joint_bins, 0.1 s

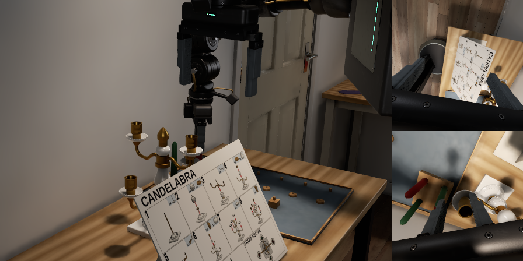R joints 82 41 -106 105 -71 -11 143, 473 -289 999, 1 0 -100, -18 98 0, 41. L joints 139 42 -121 126 -72 30 -130, 419 296 1307, 0 0 -100, 87 -50 0, 110. Torso joints 928. Camera 399 1166 1507, 5 -95 -31, -100 -7 3

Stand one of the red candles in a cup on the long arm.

127 138 127 124 131 129 108 105 128 128 128 128 128 128 127 255 128
